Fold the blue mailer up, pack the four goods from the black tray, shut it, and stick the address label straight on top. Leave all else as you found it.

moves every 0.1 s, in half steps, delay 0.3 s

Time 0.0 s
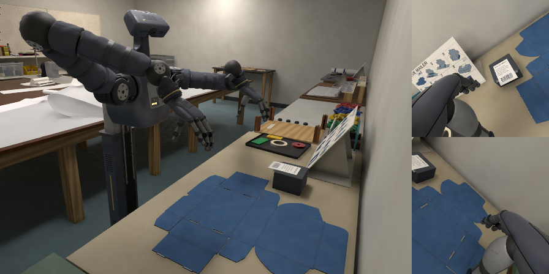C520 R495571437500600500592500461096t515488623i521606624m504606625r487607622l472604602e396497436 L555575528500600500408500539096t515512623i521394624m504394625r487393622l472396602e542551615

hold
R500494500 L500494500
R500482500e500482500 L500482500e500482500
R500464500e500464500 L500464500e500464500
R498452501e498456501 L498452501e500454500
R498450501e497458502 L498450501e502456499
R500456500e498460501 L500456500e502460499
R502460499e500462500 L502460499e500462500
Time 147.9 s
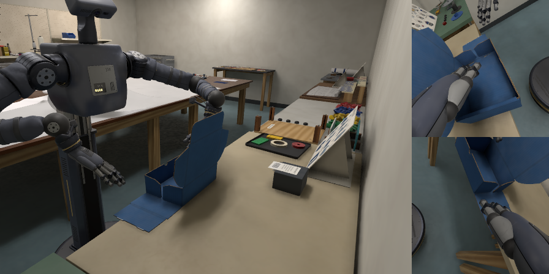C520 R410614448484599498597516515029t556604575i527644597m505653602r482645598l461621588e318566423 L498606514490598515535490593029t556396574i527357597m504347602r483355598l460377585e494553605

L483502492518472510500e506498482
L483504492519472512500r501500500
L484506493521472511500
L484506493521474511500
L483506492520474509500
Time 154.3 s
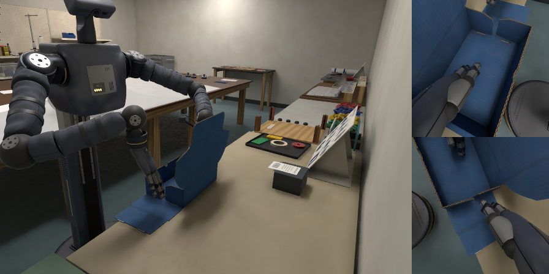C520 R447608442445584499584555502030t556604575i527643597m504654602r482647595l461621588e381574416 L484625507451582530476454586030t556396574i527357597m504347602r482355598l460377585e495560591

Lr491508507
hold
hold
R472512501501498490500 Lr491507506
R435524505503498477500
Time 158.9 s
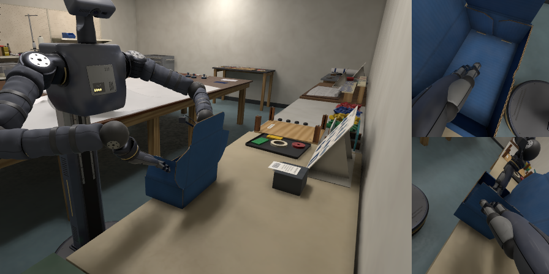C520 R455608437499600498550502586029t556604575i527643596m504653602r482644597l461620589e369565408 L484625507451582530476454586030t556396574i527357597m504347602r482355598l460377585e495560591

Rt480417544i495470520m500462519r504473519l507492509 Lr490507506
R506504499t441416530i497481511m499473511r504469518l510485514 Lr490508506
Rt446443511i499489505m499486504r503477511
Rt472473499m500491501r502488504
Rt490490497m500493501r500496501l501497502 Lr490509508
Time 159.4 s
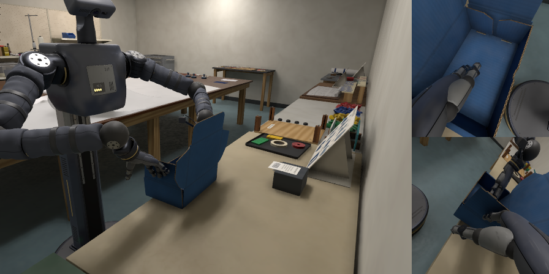C520 R455608437499600498550502586081t549517625i521611622m504615624r486618617l468613596e369565408 L484625507451582530476454586030t556396574i527357597m504347602r482355597l460377585e495560591

Rt495496498m500494500l501501500
Rt496506501i500496502m500494500r500496500l501496503
R503500498510500497500t498515501i500488501m500488499r500488500l501490506
R503496498522500489500t499516501i500487501m500488500r500488500
R502496499528500485500t500511500i500489500m500488500r500488500l501492504 Lr490509509
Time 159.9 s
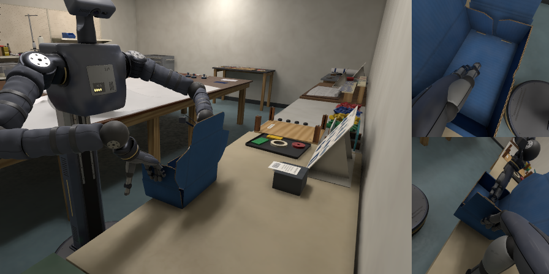C520 R455607437499600498550502586096t516489623i521606624m504604626r487606622l471606601e369565408 L484625507450582530477454586030t556396574i527357597m504347602r482355597l460377585e495560591

R501496502532500483500t500504500i500496500m500495500r500495500l501492503
R504496502532500483500t500502500i500496500m500496500r500495500l500496501 Lr490508508
R507496508532500483500t500504500i500499500m500499500r500497500l500497501 Lr490508507
R510496517533500482500t500513499i500495500m500498500 Lr490507506
R516496526532500483500t501521498i500491500m500496499 Lr490508507
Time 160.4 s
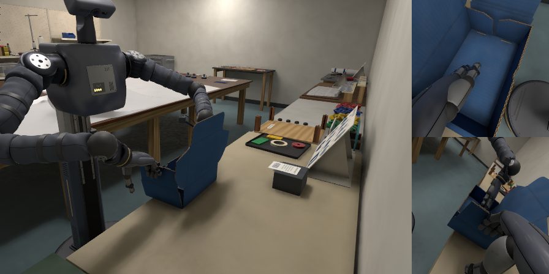C520 R455605438513596523548474583067t515506625i521589626m504588625r487590622l473589609e362568410 L484625507451582530476454586030t556396574i527357597m504347602r482355598l460377585e495560591

R525498537522500489500t500496500i500499500m500501500 Lr490507506
R534502547510500497500
R537504553e526512508 Lm491511510
R537506553e527508507
R535518549e526514512
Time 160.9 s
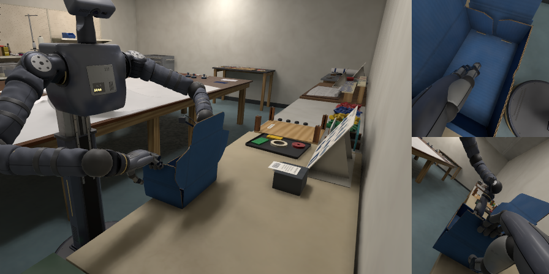C520 R458603446525587543544450575053t516516624i521584626m504585625r488587622l473588610e361575413 L484625507451582530476454586030t556396574i527357597m504347602r482355598l460377585e495560591

R533530546e525520518 Lm491511511
R529542541e522524521
R527550533i500503500e520522521 Lr490507506
R520552521491500505500m500499500 Lm491510510
R512546509481500511500 Lm491511510
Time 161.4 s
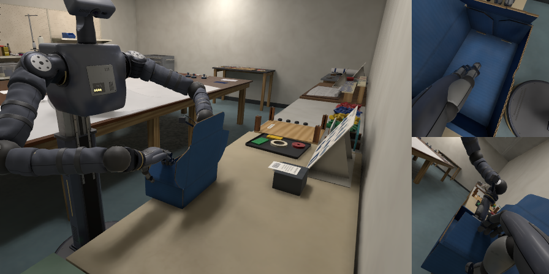C520 R466607460525587543543450575063t515508624i521584626m504587625r488587622l473588610e368579417 L484625507451582530476454586030t556396574i527357597m504346602r482355598l460377585e495560592

R508536502474500516500 Lr490508506
R505530497471500518500i500499500m500499500 Lm491512511
R503528493476500515500 Lm491510509
R502524492485500509500 Lr490509507
R503516493 Lm491510510r490507506
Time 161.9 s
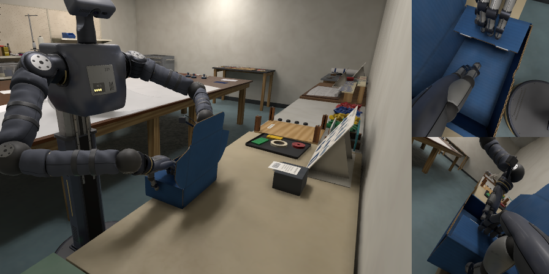C520 R468619463516595528547468582065t515508624i521587626m504588625r488587622l473588610e375579418 L484625507451582530477454586030t556396574i527357597m504346602r482355597l460377585e495560591

Rm500498501 Lm491511510
hold
R505506497 Lm491510509
Lm491511510
Rm500497500
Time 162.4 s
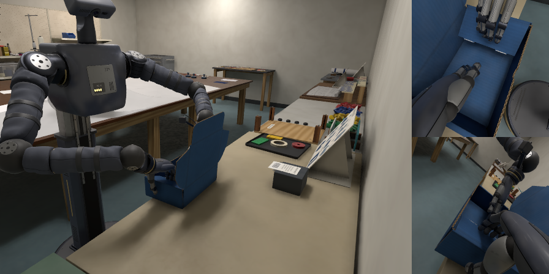C520 R468621462512597522548475584065t515507624i521587626m504588626r488587622l473588610e376578417 L484625507450581530477454586030t556396574i527357597m504346601r482355596l460377585e495560592

Rt500501500m500498500r500499500
R509508495497500502500t500505500i500495500m500499499r500495500l500498500 Lr490507507
R513510494491498505500i500496500m500500499l500498500
R516512492488496507500t500505500i500501500r500495500l499499499 Lm491512511r490508508
R517514490488494507500t500504500r500495500l499502499 Lr490509508
R515514491488494507500t500504500r500495500l499503498 Lr490509508
